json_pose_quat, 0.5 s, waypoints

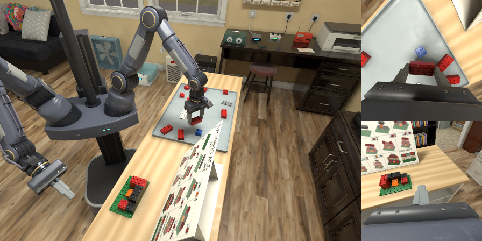R 578 -46 127, 61 59 -53, 69 -72 0, 0. L 292 509 90, 0 0 -100, 24 -97 0, 63. Base. Camera 1012 210 765, -72 22 -66, 29 96 0
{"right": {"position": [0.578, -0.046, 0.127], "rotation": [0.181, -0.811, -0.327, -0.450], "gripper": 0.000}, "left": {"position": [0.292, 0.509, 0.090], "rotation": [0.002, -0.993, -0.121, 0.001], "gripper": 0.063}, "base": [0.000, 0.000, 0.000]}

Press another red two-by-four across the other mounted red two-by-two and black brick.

{"right": {"gripper": 0.001}, "left": {"position": [0.405, 0.337, 0.094], "rotation": [-0.002, -0.999, 0.054, 0.001], "gripper": 0.053}}
